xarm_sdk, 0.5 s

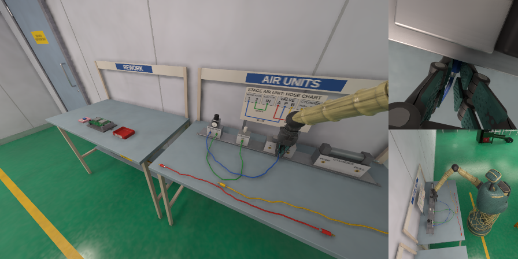R 844 -307 62, 8 -1 -100, -18 -98 0, 14. Base. Camera 137 24 600, 81 24 -54, 28 -96 0
arm.set_servo_cartesian([844.0, -306.7, 62.0, -179.8, -4.4, -10.3])
arm.set_gripper_position(104)
base.move(0.0, 0.0, 0.0)

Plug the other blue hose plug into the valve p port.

arm.set_servo_cartesian([843.0, -307.7, 63.7, -179.8, -4.3, -10.3])
arm.set_gripper_position(204)
base.move(-0.2, 0.0, 0.0)
